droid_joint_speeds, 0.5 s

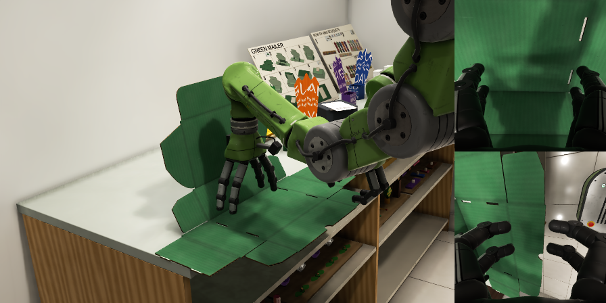R joints -29 -41 45 112 130 118 -14, 373 -88 847, 38 0 -93, -93 0 -38, 47, tips 18 -32 130, 18 31 131, -18 31 131, -18 -31 131. L joints -19 15 33 61 124 142 54, 549 36 846, 0 1 -100, 0 100 1, 126, tips 18 74 146, 18 -74 147, -18 -74 146, -18 74 147. Torso joints 688. Base. Camera -118 853 1297, 63 -71 -31, -76 -64 -7

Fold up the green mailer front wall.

[0.12, 0.23, -0.26, -0.23, 0.24, -0.39, 0.13, 0.63, 0.000, 0.000, 0.000, 0.000, 0.000, 0.000, 0.000, 0.000, 0.000, 0.000, 0.000, 0.000, 0.00, 0.07, -0.27, 0.01, 0.25, -0.35, 0.25, 0.00, 0.000, 0.000, 0.000, 0.000, 0.000, 0.000, 0.000, 0.000, 0.000, 0.000, 0.000, 0.000, 0.000, 0.000, 0.000, 0.000]
